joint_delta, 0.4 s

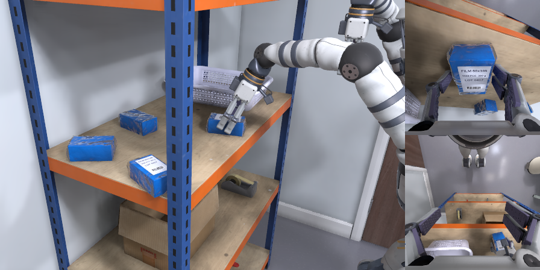R joints 170 9 90 71 -36 -113 74, 281 -12 1150, 0 0 -100, 0 100 0, 120. L joints 164 4 27 70 -38 -60 47, 582 150 982, 40 12 -91, -27 96 0, 82. Torso joints 380. Camera 189 1062 1385, 42 -81 -42, -88 -48 3

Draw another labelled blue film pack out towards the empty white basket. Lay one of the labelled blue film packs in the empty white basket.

R497500503502492504483500 L504501501500502495498505
